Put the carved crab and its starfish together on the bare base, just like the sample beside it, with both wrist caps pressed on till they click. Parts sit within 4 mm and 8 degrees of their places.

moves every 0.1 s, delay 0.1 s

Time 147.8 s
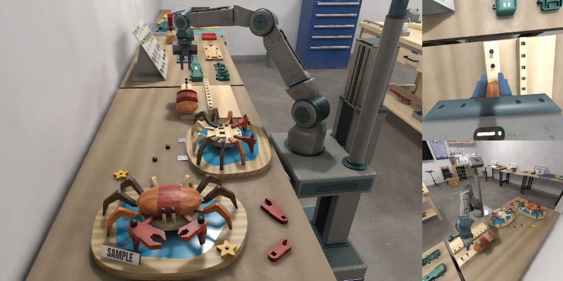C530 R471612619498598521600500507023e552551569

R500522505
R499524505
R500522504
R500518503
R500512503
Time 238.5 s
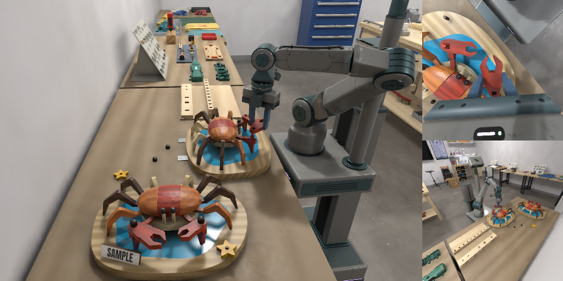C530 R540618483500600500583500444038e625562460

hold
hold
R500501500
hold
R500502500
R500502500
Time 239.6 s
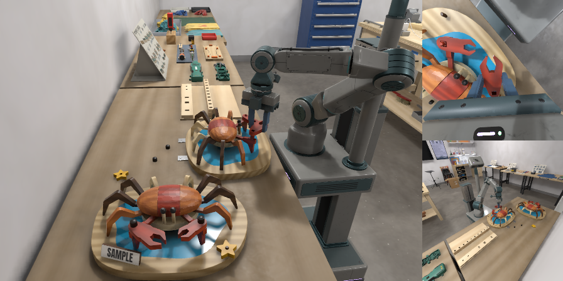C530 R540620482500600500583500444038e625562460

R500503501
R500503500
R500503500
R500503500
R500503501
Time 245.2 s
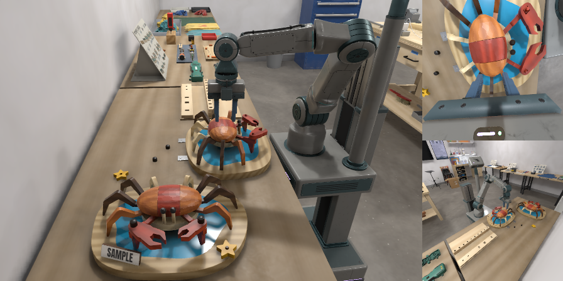C530 R511610478500600500600500504042e599546472

R469502496500480500507
R468503495499480500500
R465504495499480500500
R463504495500481501496
R461507494500481501500
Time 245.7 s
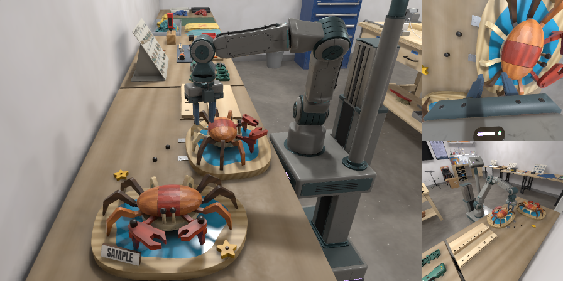C530 R493611476500600500592500540039e583545475

R462509494500480500500
R462510495500480500500
R462511495499480501496
R462511495499480501500
R462511496500481500500
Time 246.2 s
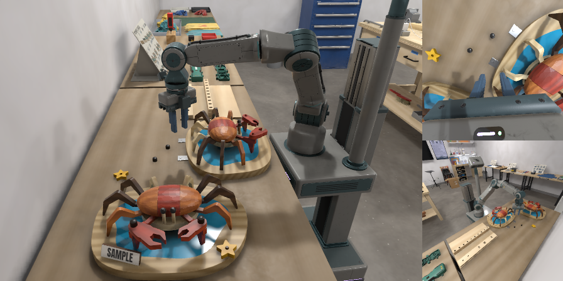C530 R474616473500600500572500570031e563553473

R465513495500481500500
R468516496500481501500
R475521497499485501500
R480526498499489500503
R487528499500492500500
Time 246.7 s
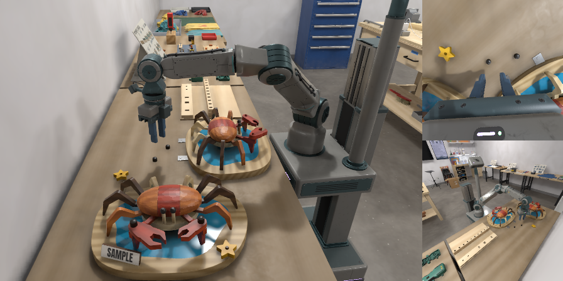C530 R458623471500600500549500587031e546563474

R491526499500493501495
R495520499500495501500
R496514500500497500500
R498507500500498500500
hold
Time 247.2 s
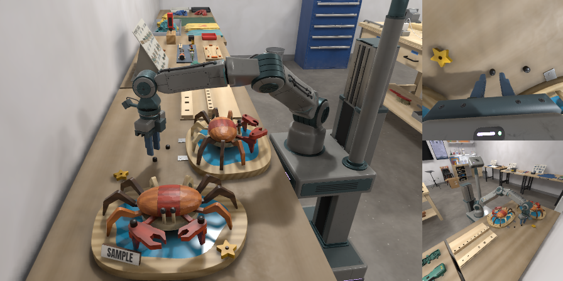C530 R454635471500600500539500592029e541569473

hold
hold
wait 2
R500502500
R500506500500500500503
R501509500
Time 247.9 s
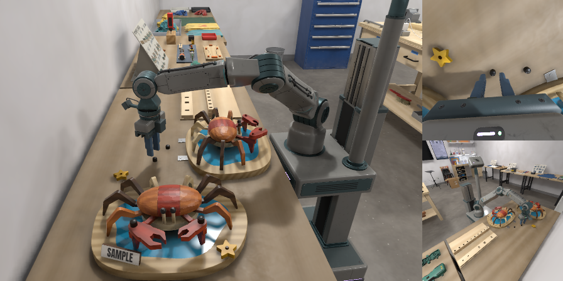C530 R453636470500600500538500593029e541569473

R501511500500500500496
R501512499
R500512499
R500510500
R500507500
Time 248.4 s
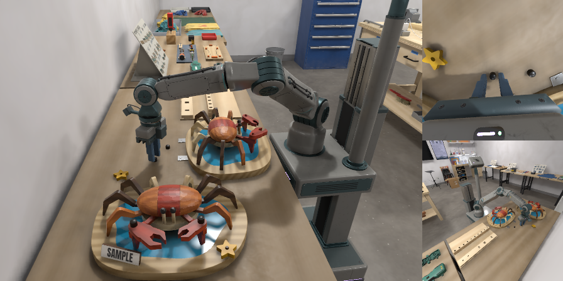C530 R454642470500600500538500593025e541571471

R501504500
hold
R500500500
hold
R500500500500500500475
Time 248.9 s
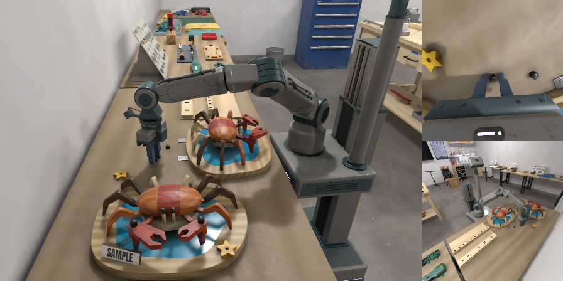C530 R454644470500600500538500593025e541571471

hold
hold
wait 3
Re500503497
Re501509491
Re501514486
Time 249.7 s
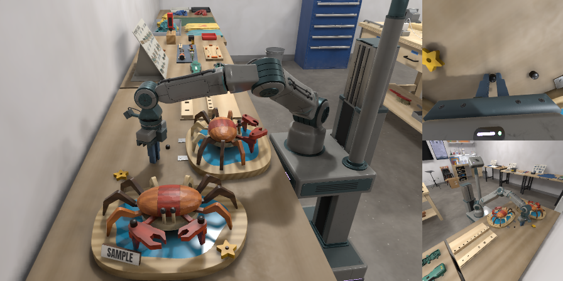C530 R454644470500600500538500593015e541572470

Re501516485
R500499500e501516487
R500494501
R501487500
R501478500
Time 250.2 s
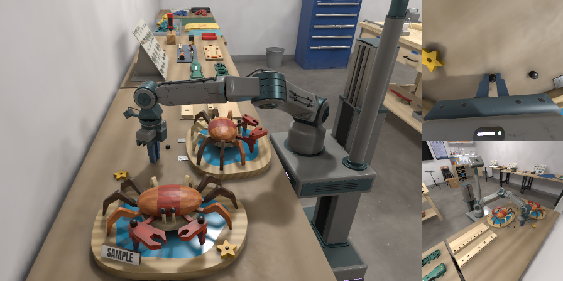C530 R454643470500600500538500593015e541578464

R502472500
R503466501
R506462501
R514463501
R524466500
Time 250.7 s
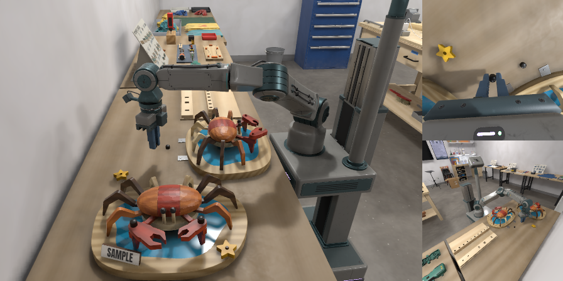C530 R455628470500600500538500593015e543572467

R534471501
R541477501
R544482501
R546485501
R547488501
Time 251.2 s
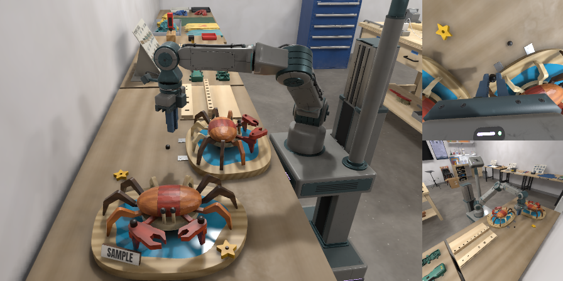C530 R473614470499600500538501593015e561560466

R548491502
R549495503e548485501
R549499504
R549500504
R549500505
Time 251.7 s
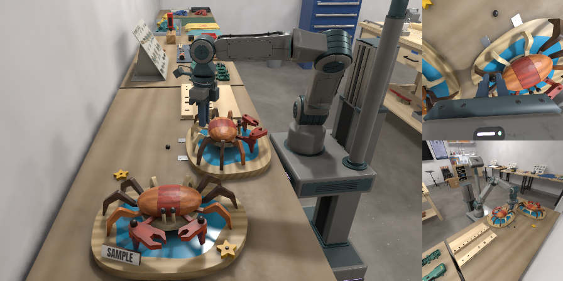C530 R495610471499600500538501593015e586551466

R549501504e548495506
R549502504
R547503503
R543503503e542505503
R533505502
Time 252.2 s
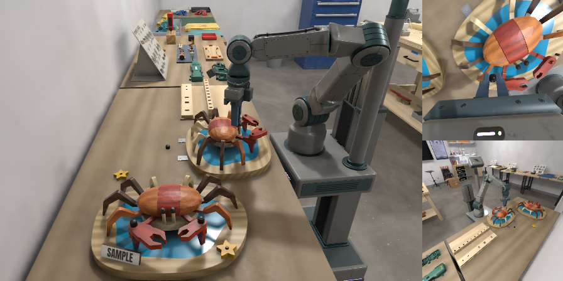C530 R523611474499600500538501593015e611548470

R522508502
R513508502
R508505502
R504502500
R502501500
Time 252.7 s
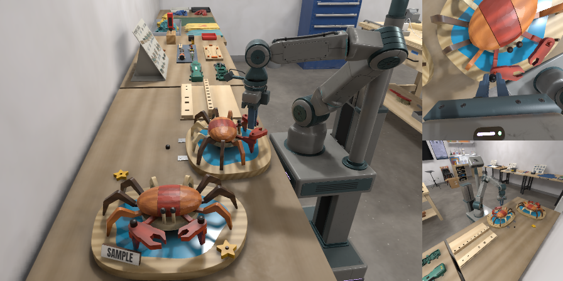C530 R534614474500600500538500593015e622550471

R500501500
hold
hold
R500500501
R501502501
R501503501
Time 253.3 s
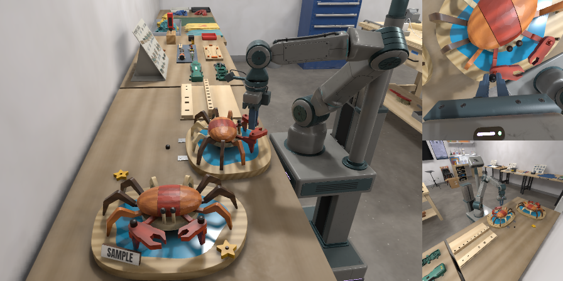C530 R534614475500600500538500593015e622550471

R502504501
R502505502
R502506502
R501506502
R501505501
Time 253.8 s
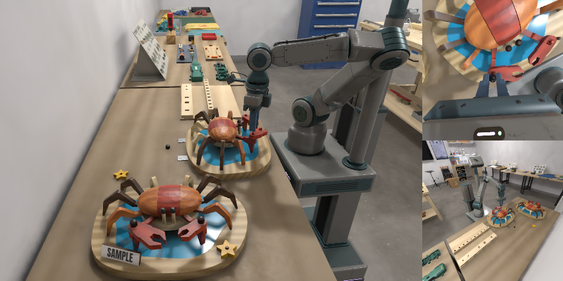C530 R535617475500600500538500593015e623551471

R500504501
R500503500
hold
hold
hold
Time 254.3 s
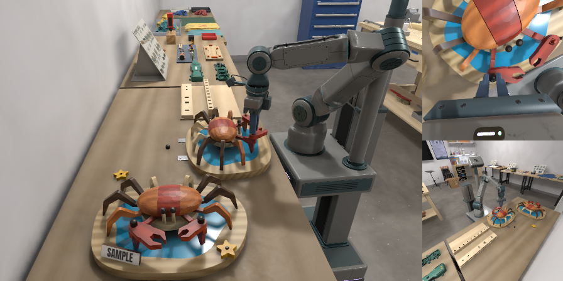C530 R535619476500600500538500593015e623551471

hold
R499501500
hold
R500502500
R500502500e500503497
R500502500
R500502500
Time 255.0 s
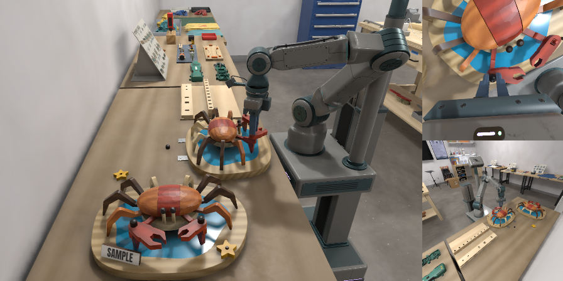C530 R535619475500600500538500593015e623551470

R500502500
hold
R499502499
hold
R499502500
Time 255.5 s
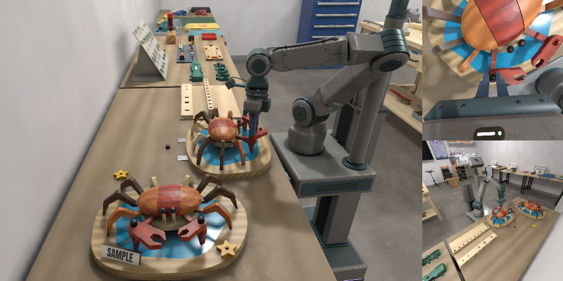C530 R535620475500600500538500593015e622552470

R500501500
R500502500
hold
R500502500
R500502500
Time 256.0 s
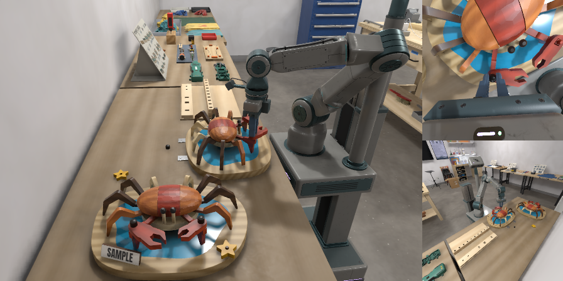C530 R535621475500600500538500593015e622552470

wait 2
R500501501
R500500501
R500499501
hold
R500499500
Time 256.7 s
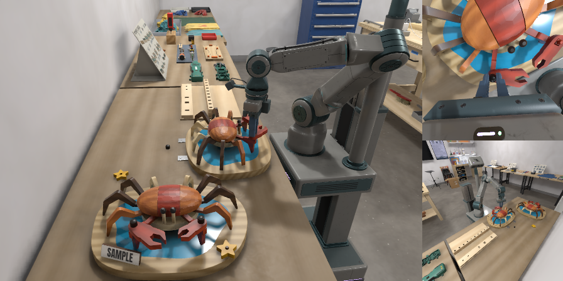C530 R535621475500600500538500593015e622552470

hold
R500499500
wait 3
R500501500
R500501500500500500514
R500501500500500500511
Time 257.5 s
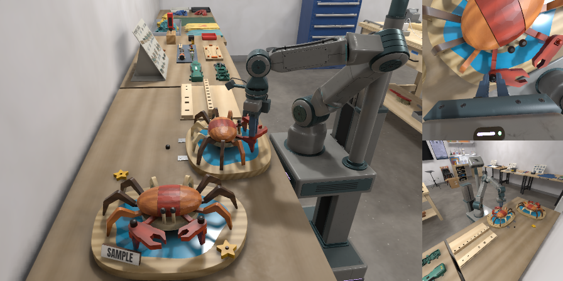C530 R535621475500600500538500593015e622551470

hold
hold
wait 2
R500495500
R500489500
R500482501
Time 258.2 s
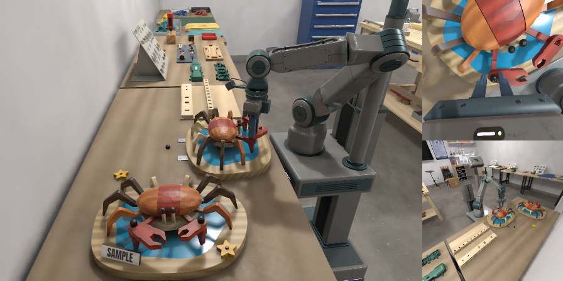C530 R535621475500600500538500593026e622551470

R497479501
R485480503e486494501
R471484506
R460491509
R455497510e454491502
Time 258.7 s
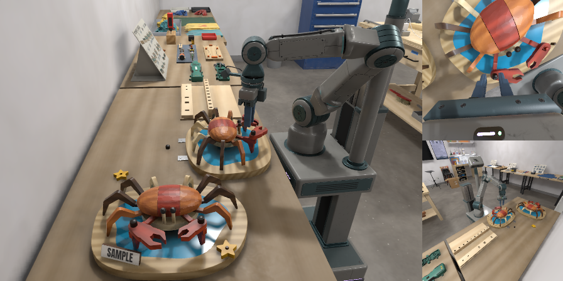C530 R529611476500600500538500593026e617548471

R452500510
R451500510
R451499511e451501499
R450500510
R450502509
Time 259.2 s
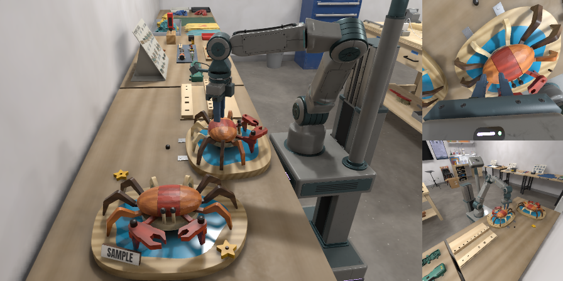C530 R505610482501600500538500593026e592546472

R451504510
R453509510
R453514509
R455519509
R457522509
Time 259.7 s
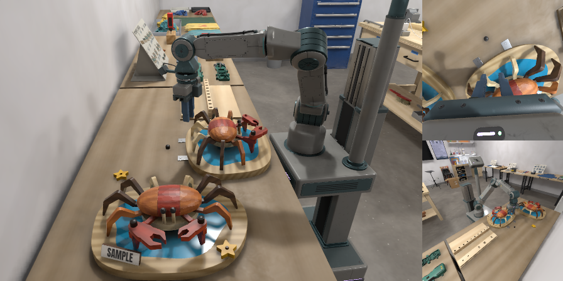C530 R480613487501600500538500593026e566552472

R463527507
R471532506
R483535503
R492536501
R498534500
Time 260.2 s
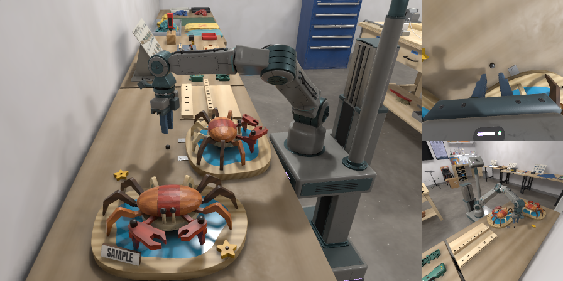C530 R463628490500600500538500593026e548563472

R500530500
R500523500
R500515500
R500510500
R500507500
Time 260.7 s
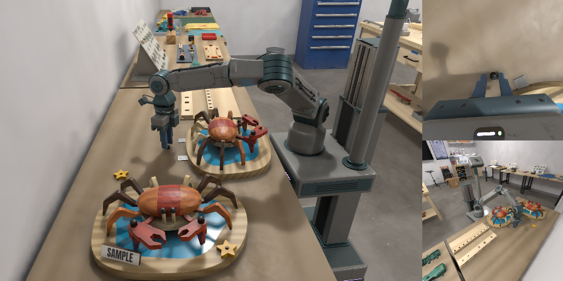C530 R462642490500600500538500593026e546568469

R500504500
hold
hold
R500500500500500500474
hold
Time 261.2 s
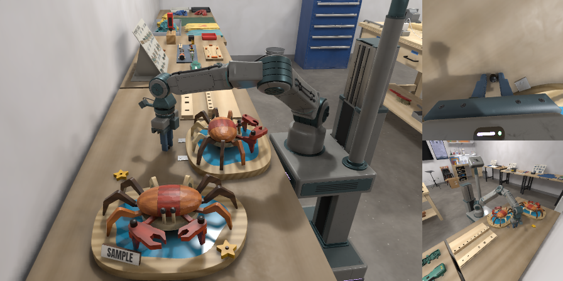C530 R462644490500600500538500593026e546569468

hold
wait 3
R500493500
R500485500
R501476500
R501470501
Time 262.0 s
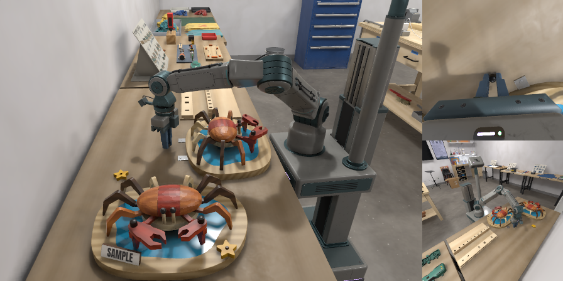C530 R462641490500600500538500593015e546568469

R502463501
R504460501
R512461503
R522464506
R533470510
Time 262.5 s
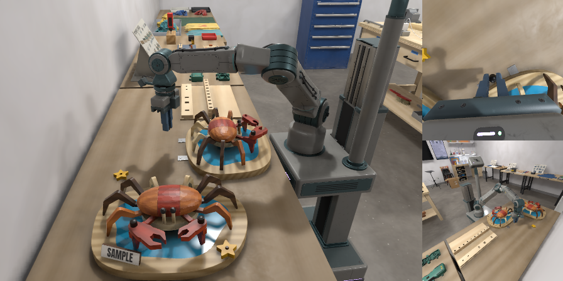C530 R464623491500600500538500593015e550561472

R541477513
R546483514
R548487514
R548492515
R548495515
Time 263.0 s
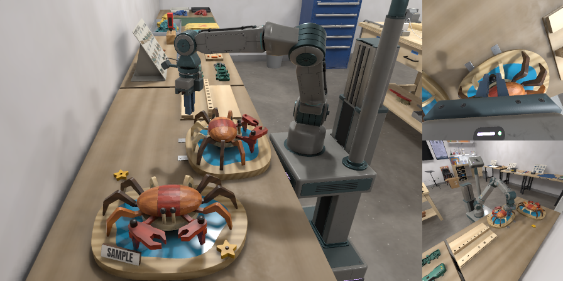C530 R485611497499600500538501593015e571548475

R549498514
R550501513
R550502514e545496500
R550502514
R548502513e541507490
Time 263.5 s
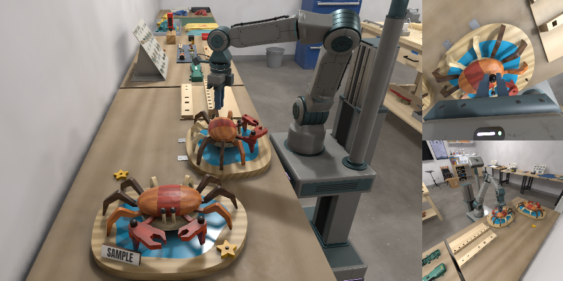C530 R511610504499600500538501593015e594541479

R545504512
R534506509
R522508506
R513508504
R508506503
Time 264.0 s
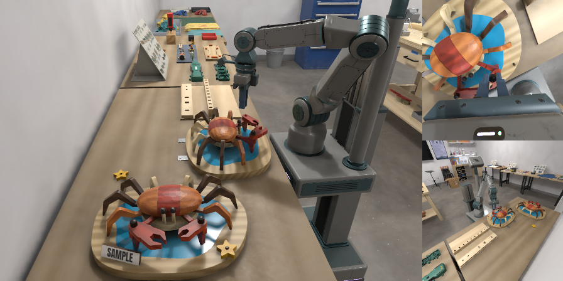C530 R530612509500600500538500593015e611544476

R505503501
hold
R500500500
hold
hold
hold
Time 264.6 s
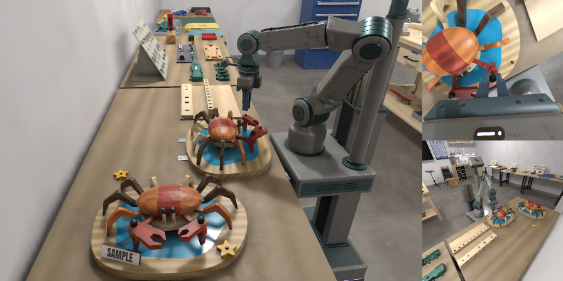C530 R533614510500600500538500593015e613545475

R500501500
R500502501
R500504501e498502497
R501504501
R501505501
R501506501
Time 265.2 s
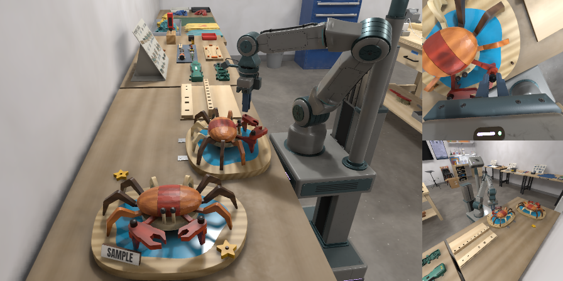C530 R533615510500600500538500593015e612545474

R500506501
R500505500
R500503500
R500502500
hold
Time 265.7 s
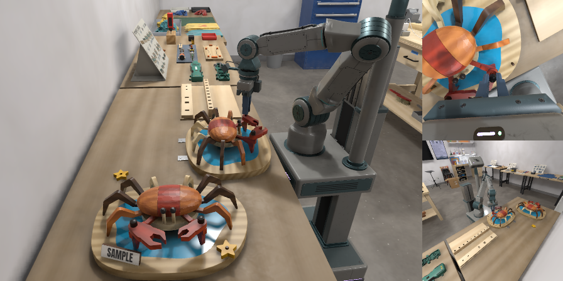C530 R533618510500600500538500593015e612545475

R500501500
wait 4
R500501500
R500502500
R500502500
R500502500
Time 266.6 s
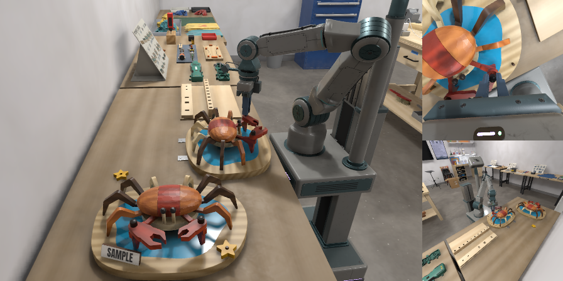C530 R533619510500600500538500593015e612545475

R500502500
R500502500
R500502500
R500502501
R499502501
